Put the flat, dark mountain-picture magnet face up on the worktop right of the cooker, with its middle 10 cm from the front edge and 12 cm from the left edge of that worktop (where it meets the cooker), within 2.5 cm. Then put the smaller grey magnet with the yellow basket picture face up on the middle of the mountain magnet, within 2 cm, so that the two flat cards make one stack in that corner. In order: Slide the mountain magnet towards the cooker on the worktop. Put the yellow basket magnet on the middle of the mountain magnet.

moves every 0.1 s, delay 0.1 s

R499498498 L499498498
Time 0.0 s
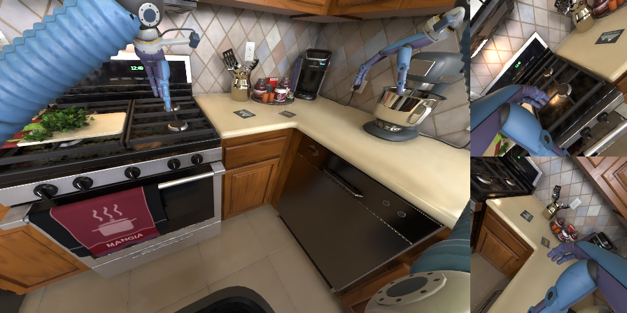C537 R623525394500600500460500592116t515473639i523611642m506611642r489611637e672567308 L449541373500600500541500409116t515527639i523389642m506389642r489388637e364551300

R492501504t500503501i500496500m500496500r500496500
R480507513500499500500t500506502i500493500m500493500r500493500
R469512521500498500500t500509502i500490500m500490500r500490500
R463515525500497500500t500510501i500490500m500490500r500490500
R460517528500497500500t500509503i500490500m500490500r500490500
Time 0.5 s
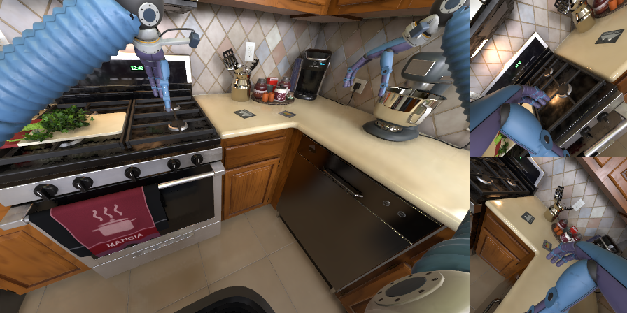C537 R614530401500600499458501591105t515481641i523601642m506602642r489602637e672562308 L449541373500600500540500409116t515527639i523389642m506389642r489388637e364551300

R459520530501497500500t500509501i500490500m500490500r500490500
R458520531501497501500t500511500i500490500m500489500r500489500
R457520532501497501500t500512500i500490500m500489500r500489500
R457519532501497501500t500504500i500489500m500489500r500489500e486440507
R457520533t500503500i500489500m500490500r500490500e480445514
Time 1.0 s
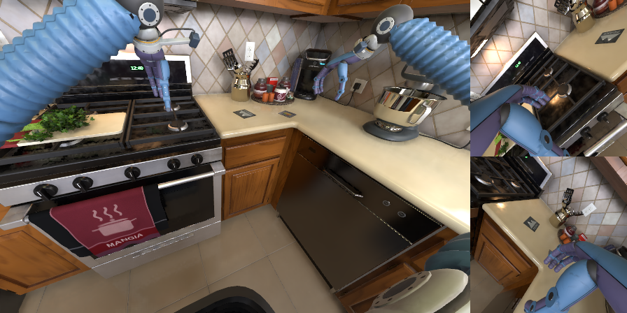C537 R593540417501600499453502588071t515498643i523585642m506584642r490585637e672537307 L449541373500600500540500409116t515527639i523389642m506389642r489388637e364551300

R458520533501498501500t500504498i500489500m500490500r500490500e475452520 L500499499
R459517532501497501500t500506499i500490500m500490500r500490500e471456525
R461518532501497501500t500506501i500490500m500489500r500489500e468463528
R461518533501497500500t500507501m500489500r500490500e465469531
R460520532501497500500t500509501i500495500m500495500r500495500
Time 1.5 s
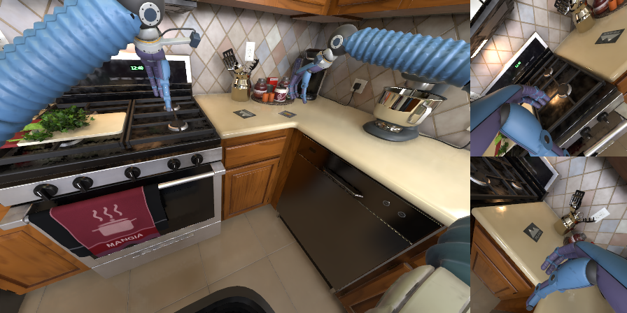C537 R573551435501600498449502586049t515503643i523567642m506567642r490567637e659511316 L449541373500600500540500409116t515527639i523389642m506389642r489388637e364551301

R458520531501497501500t500511501i500496500m500497500r500497500
R458519530501497501500t500511500
R457518529501497501500t500507500i500499500
R458518531501497500500t500507501i499494499m500497499 L499498498
R459518533501497500500t500501500i500499500m500499500
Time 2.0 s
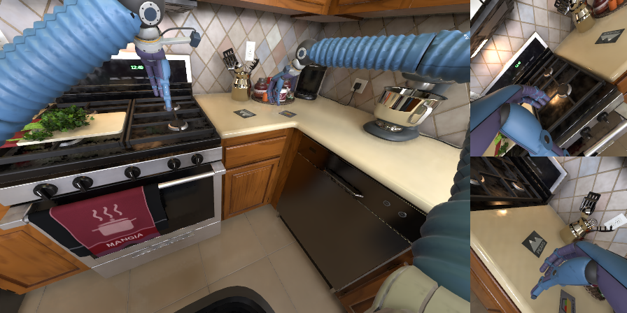C537 R552562451501600498444502583029t515517644i523562642m506562642r490563637e640500332 L449541373500600500540500409116t515527639i523389642m506389642r489388637e365551300

R459517534
R458518533501498501500t500508500i500498499m500499499
R458518532501497501500t500501500i500501500m500501500
R460518531501497500500t500501499
R466519528500497500500t500498500
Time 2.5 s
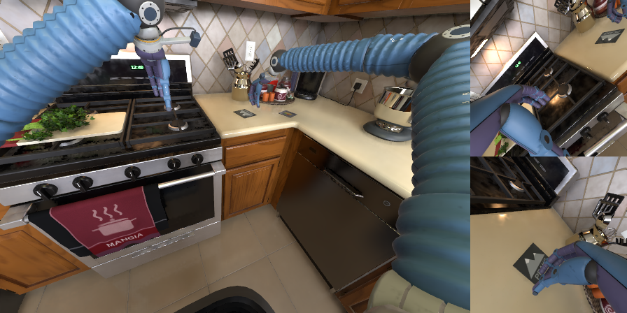C537 R531572469501600498441502580023t515522645i523560642m506561642r490563637e617500350 L449541373500600500540500409116t515527639i523389642m506389642r489388637e365551300

R472521522
R479521516501498500500
R483517512
R490510507 L500498498
R495503502
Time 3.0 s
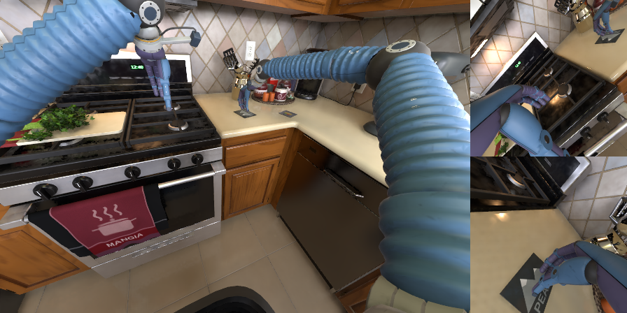C537 R519583479502600498438503578025t515521645i523561642m506562642r490563637e600508361 L449541373500600500540500409116t515527639i523389642m506389642r489388637e365551300

hold
hold
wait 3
R499497498
R500495497
hold
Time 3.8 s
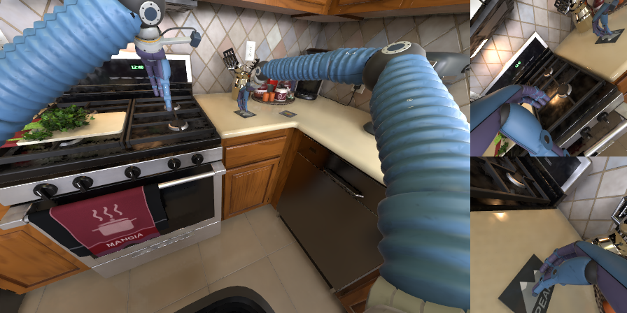C537 R519583480501600498438502578025t515521645i523561642m506562642r490563637e600508361 L450541373500600500540500409116t515527639i523389642m506389642r489388637e365551300

hold
hold
hold
R499503498
R499511498
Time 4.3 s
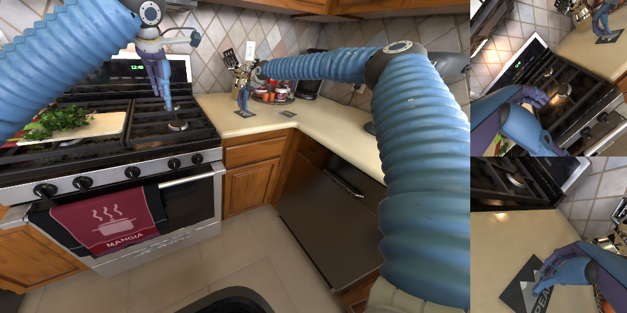C537 R519583479501600498438502578025t515521645i523561642m506562642r490563637e600508361 L450541373500600500540500409116t515527639i523389642m506389642r489388637e365551300

R500514498
R500511498
R498507493
R495505486i500501501
R490504476
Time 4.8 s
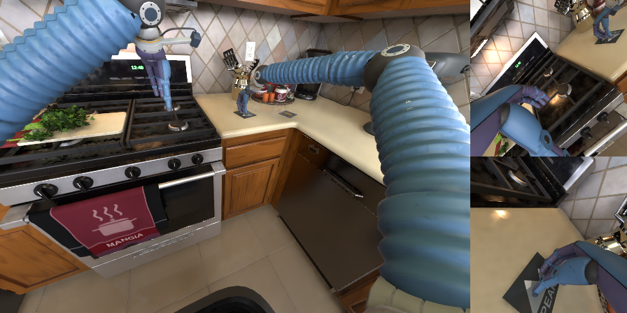C537 R518587478501600499438501578025t514521645i522561641m506562642r490563637e600510362 L450541373500600500540500409116t515527639i523389642m506389642r489388637e365551301

R485503467t501500500i501502501
R482503460
R482502456i501503501
R482501456
R482501458t502499500
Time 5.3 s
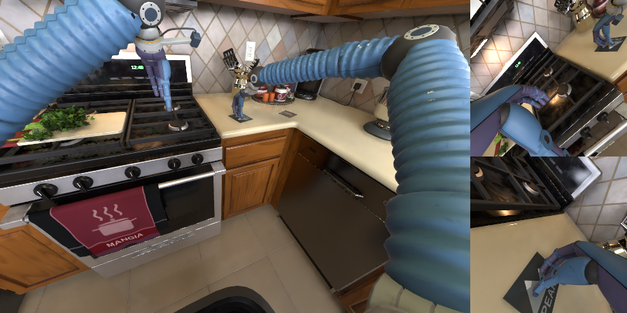C537 R511587461501600499438501578024t514522644i523561642m506562642r490563637e604501357 L449541373500600500540500409116t515527639i523389642m506389642r489388637e365551301

R485501465
R489501473
R493501484
R497501492i501503501
hold
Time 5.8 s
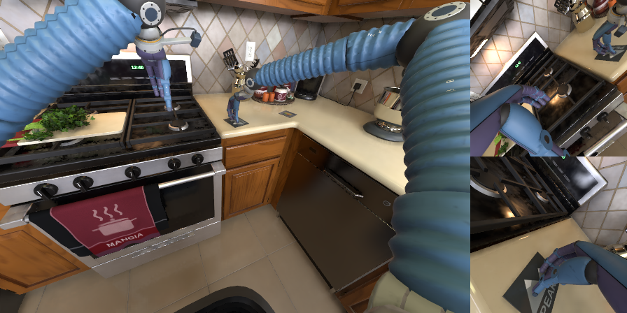C537 R505587449501600499438502578025t515522644i523562642m506562642r490563637e605493352 L450541373500600500540500409116t515527639i523389642m506389642r489388637e365551301

Rt501498499
hold
R500494498
R500484499500499500500i500502502
R505473501i499500500
R519468506500499500500t499498500i499498499
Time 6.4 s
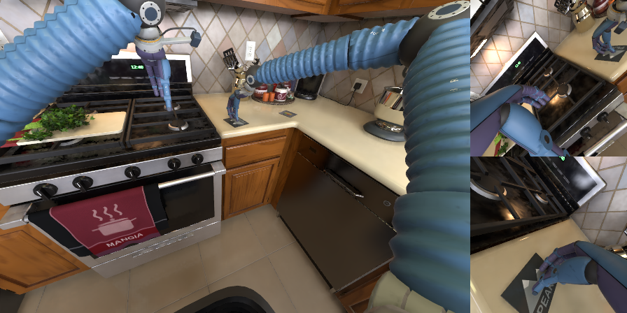C537 R505583448501600499437502578025t516523644i524564644m506562642r490563637e606493351 L450541373500600500540500409116t515527639i523389642m506389642r489388637e365551300

R532471513500499500500
R542483519500499500500
R547495524500499500500i500499500
R549500526500499500500
R550499527500498500500
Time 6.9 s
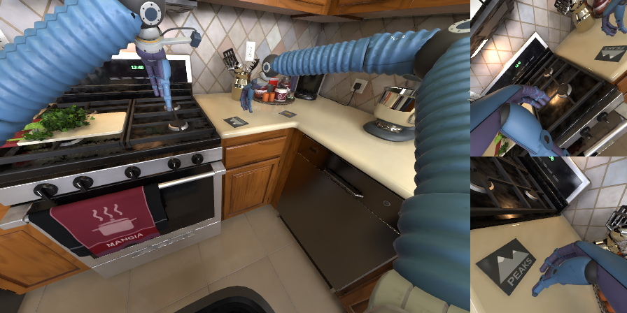C537 R524575458501600498436502577026t515521644i523562642m506562642r490563637e617498349 L450541373500600500540500409116t515527639i523389642m506389642r489388637e365551301

R550497526
R550497525
R551498526500499499500
R552498527
R552498526500499500500
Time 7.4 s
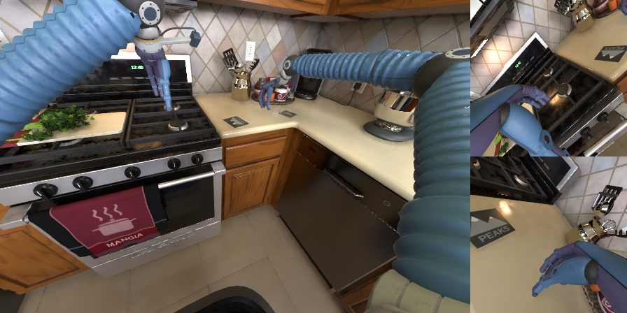C537 R551575472501600498434502575025t515521644i523562642m506562642r490563637e625509349 L449541373500600500540500409116t515527639i523389642m506389642r489388637e365551300

R551498524501499500500
R549500523501499500500
R544505521
R538511518500499499500
R531515515
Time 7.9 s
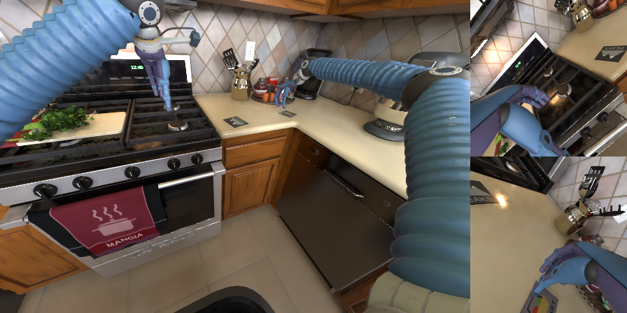C537 R576577485501600498433502574025t515521644i523562642m506562642r490563637e626518352 L449541373500600500540500409116t515527639i523389642m506389642r489388637e365551300

R524516511
R517513507501499500500
R509506502
hold
hold
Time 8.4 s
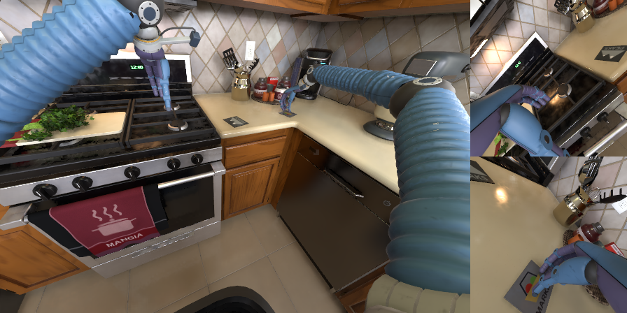C537 R586584490501600498431502573025t515521644i523562642m506562642r490563637e624525355 L449541373500600500540500409116t515527639i523389642m506389642r489388637e365551300

hold
hold
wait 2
R498497498
hold
hold
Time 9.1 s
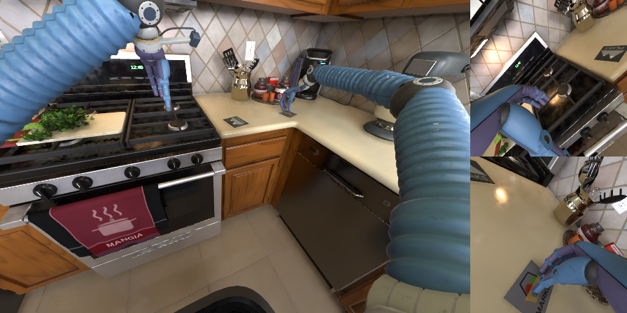C537 R586584490501600498432502573025t515521644i523562642m506562642r490563637e624525355 L449541373500600500540500409116t515527639i523389642m506389642r489388637e365551300

hold
R500500499
R502505500
R503510500
R502509500
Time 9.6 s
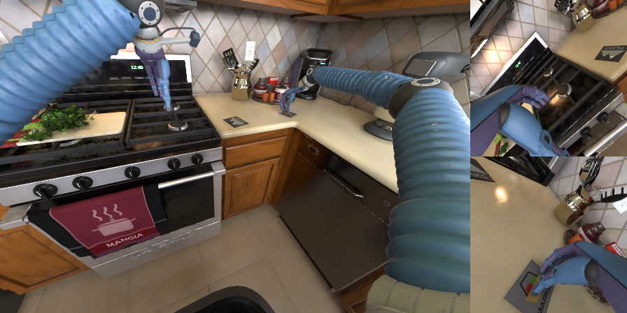C537 R586586490501600498432502573025t515521644i523562642m506562642r490563637e624525355 L449541373500600500540500409116t515527639i523389642m506389642r489388637e365551300

R499506497500501500500
R494505493500502499500t499500500
R488503487500503499500i500502501
R479502480499504500500
R473502474499506500500t502501500i501503501
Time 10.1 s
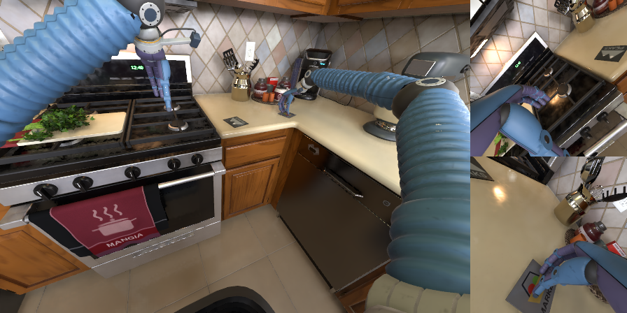C537 R583587488501600499434502575025t513520644i522560641m506561642r490563637e626525354 L449541373500600500540500409116t515527639i523389642m506389642r489388637e365551301

R469502470500507500500i501504501
R466501467500507500500m500501501
R465501467500508500500t503500500i501504502
R465501467499508500500
R466501467499508500500
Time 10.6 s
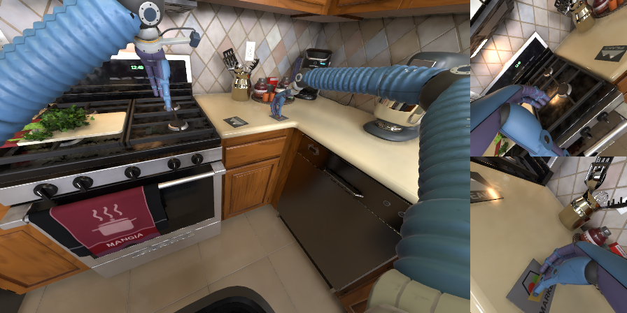C537 R567587474501600499444501583025t515522644i523562642m506562642r490563637e633516347 L449541373500600500540500409116t515527639i523389642m506389642r489388637e365551300

R468501467499507500500
R471501468500506500500
R475501469500506500500
R479501470499505500500
R483501472499505500500t500498500
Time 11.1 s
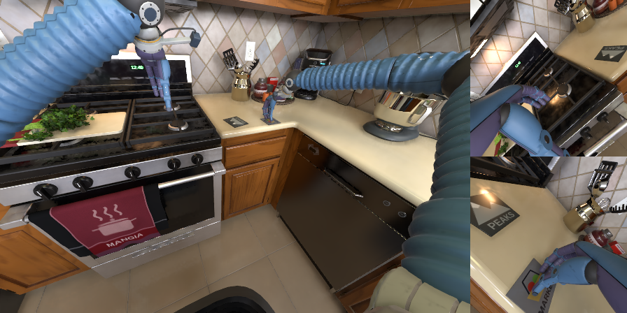C537 R552587459500600499455501589025t516522644i523563643m506562643r490563637e634506341 L449541373500600500540500409116t515527639i523389642m506389642r489388637e365551301

R487501474499504500500
R490501475499503499500
R493501478499502499500t500498500i500501500
R495501483
R498501490499501500500
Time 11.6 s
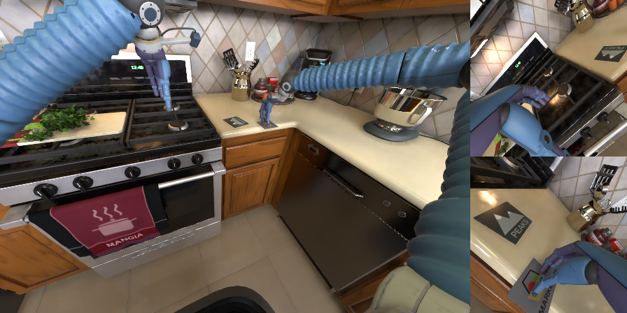C537 R547587447501600498460502592027t515521644i523563642m506562643r490563637e635500337 L449541373500600500540500409116t515527639i523389642m506389642r489388637e365551301

Ri500500501
Rt499499500m500500499
hold
R500498498500500500500t499498500i500501500r500501500
R500493497501500500500t500494500i500505500m500504500r500504500
R501486494503500501500t500493500i500506500m500505501r500505500
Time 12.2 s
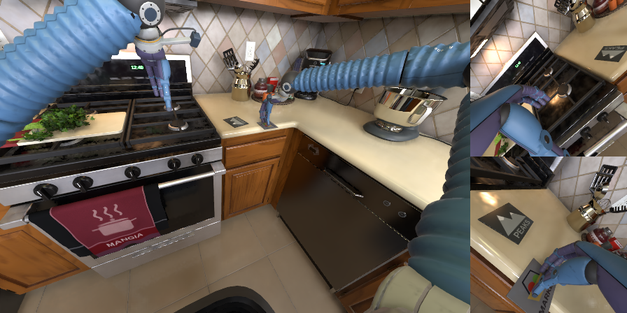C537 R547587446500600498461502592028t515519645i523563643m506562642r490563637e635500336 L449541373500600500540500409116t515527639i523389642m506389642r489388637e365551301

R504485489508500503500t500496500i500503500
R507489483513500505500t500500499m500501500
R509496479516500507500t500502500
R510499479517500507500t500501500
R509502480517500507500
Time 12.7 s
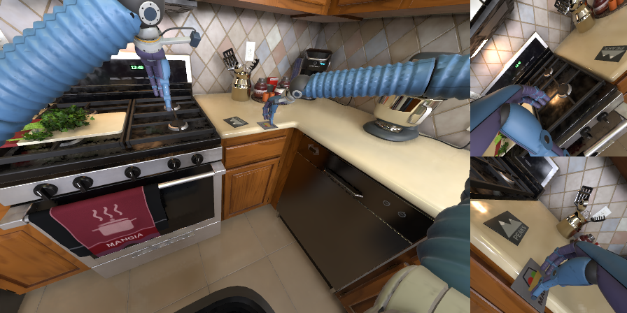C537 R550582441492598518461480590036t515516644i523568643m506567642r490568638e647504327 L449541373500600500541500409116t515527639i523389642m506389642r489388637e365551301

R507503482517500508500
R506506485517500508500
R505509489518500508500
R503511492518500507500
R502514494518500507500
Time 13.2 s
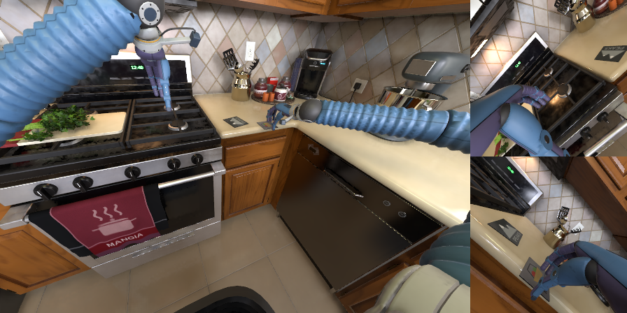C537 R552585435479586547466449579036t515516644i523568643m506567642r490568638e666535316 L449541373500600500540500409116t515527639i523389642m506389642r489388637e365551301

R501512496518500507500
R501511498517500508500
R501508499517500508500
R501508498518500507500
R500506499518500507500
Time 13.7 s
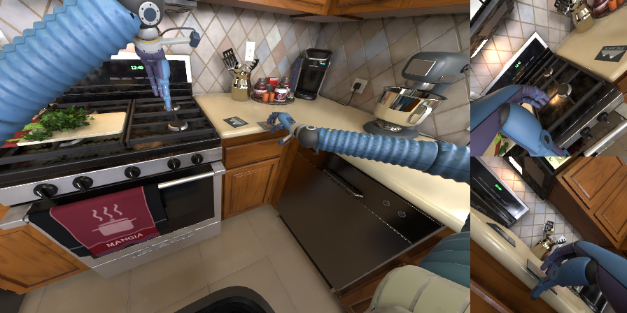C537 R552590435470564570475423559036t515516644i523567643m506567642r490568638e671552311 L449541373500600500540500409116t515527639i523389642m506389642r489388637e364551301

R499506500518500507500
R498504500516500507500
R498503500513499506500
R499501500509499504500
hold
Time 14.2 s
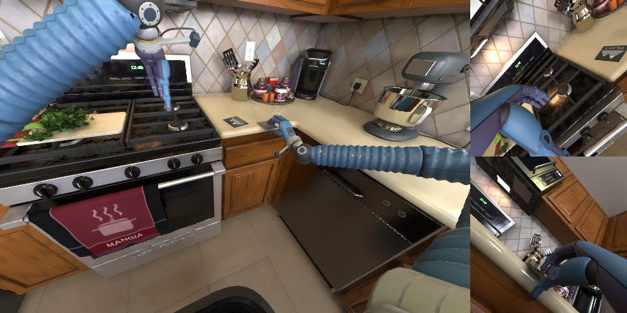C537 R551592436463539584485408536036t515516644i523567643m506567642r490568638e669551315 L449541373500600500540500409116t515527639i523389642m506389642r489388637e365551300

hold
hold
hold
Rt500502500i500496499m500498500r500497500
Rt500505500i500494499m500495500r500495500
Rt500505500i500494500r500495500
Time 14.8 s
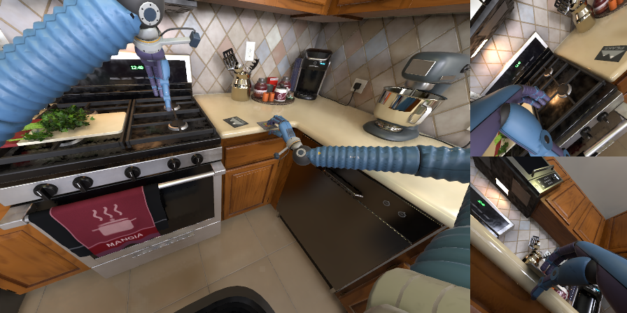C537 R551593437463537585486407534033t515517644i523565642m506565642r490566638e668550317 L449541373500600500540500409116t515527639i523389642m506389642r489388637e365551301

Rt500505500i500496500m500495500r500495500
Rt500505500i500495500m500495500r500495500
Rt500505500i500495500m500495500r500495500
Rt500505500i500495500m500495500r500495500
Rt500505500i499500500m500499500r500495500
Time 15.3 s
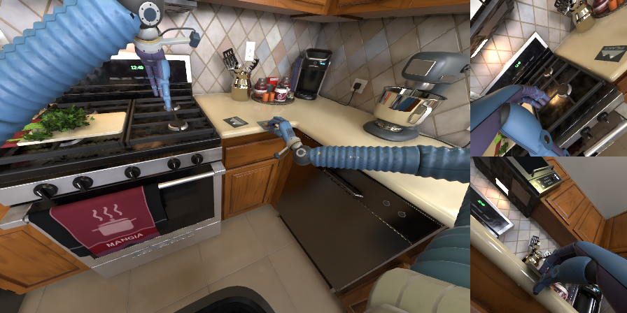C537 R551592437463537585486407534018t515525644i523558642m506558642r490558638e668550317 L449541373500600500540500409116t515527639i523389642m506389642r489388637e365551301

Rt500503500i499497499m500499499r500495500
R500497499t500505500i499495498m500498498r500499499
R500494498m500497498r500498499
R500489498t500505500m500497499
R500485499r500499500
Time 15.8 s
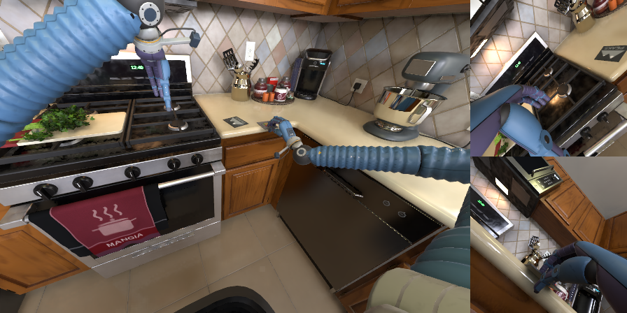C537 R552591436463537585486407534013t515527644i523556642m506556641r489555637e668550316 L449541373500600500540500409116t515527639i523389642m506389642r489388637e365551301

R500483499t501505500m500498500
R500481499i500496499r500499499
R500476498t500504500m500498500
R496472500t500505500i500496499m500498500r500499500
R485471506t500506499i500496499m500498499
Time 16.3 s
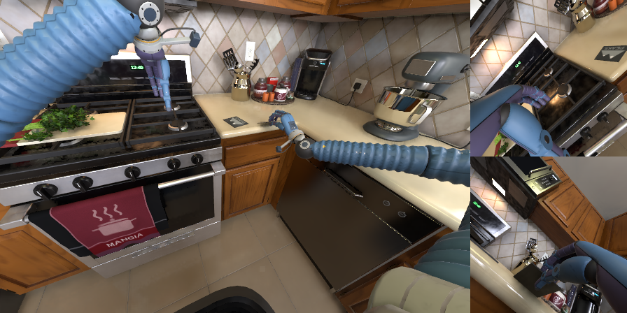C537 R551581437463537585486407534004t515533645i523552641m506553641r490553637e670552313 L449541373500600500540500409116t515527639i523389642m506389642r489388637e364551301

R474474513t500506499i499496499m500497499
R468482517t500507499i499495499m500497500r500499500
R471491515t500509500i499494499m500496500
R483496508t501511499i499493498m500496499r500498499
Rt501513499i499493498m500495499
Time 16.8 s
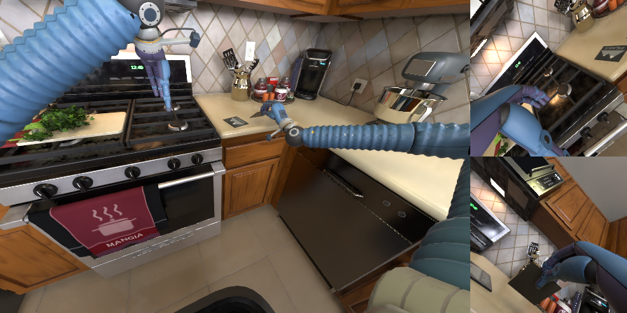C537 R539574444463537585485407534001t514534644i523550642m506551642r489553637e661538325 L449541373500600500540500409116t515527639i523389642m506389642r489388637e365551300

Rt501514498i499493497m500495498
R500497498t501515498i499492497
hold
hold
R485498499500496500500
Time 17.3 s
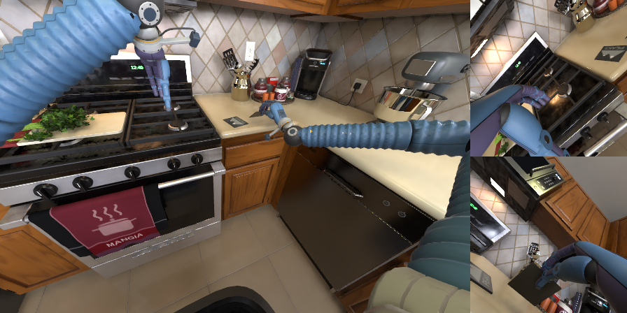C537 R539574444463537585486407534000t515534644i523549642m506550642r489552637e659537326 L449541373500600500541500409116t515527639i523389642m506389642r489388637e365551300

R471498500501492500500
R459498501501488500500
R454499502501485501500
R453499502502484501500 L499498498
R457501501502485501500m499495497r500499500
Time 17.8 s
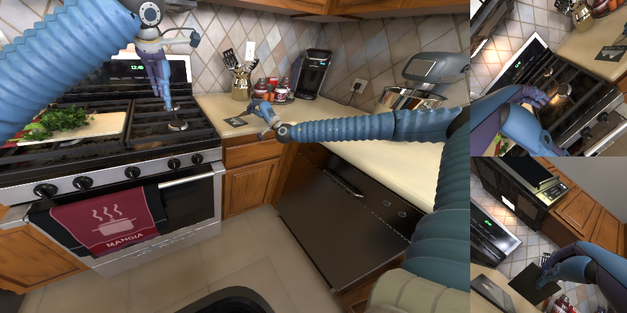C537 R521574445447536577480407530000t515534644i523549642m506550642r489552637e651531335 L449541373500600500540500409116t515527639i523389642m506389642r489388637e365551301

R471506500501490500500
R485511500500495500500
R497511498
R501509497 L500498499
R502504496
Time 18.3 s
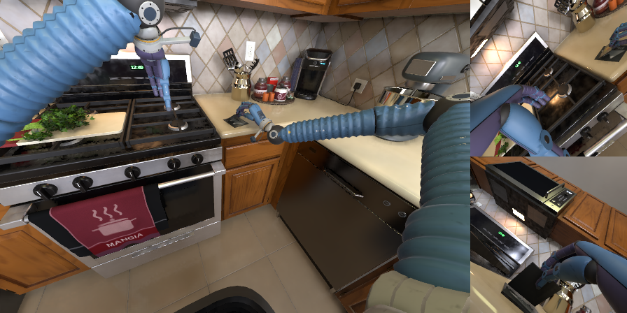C537 R510579445438535570477406526000t514534644i523549642m505550641r489552637e642530343 L449541373500600500541500409116t515527639i523389642m506389642r489388637e365551300

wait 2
R499498499
hold
Rt501508500i499496499m500497499 L500498498
Rt500499500i500499500m500499500
Ri500501500m500501500r500501500
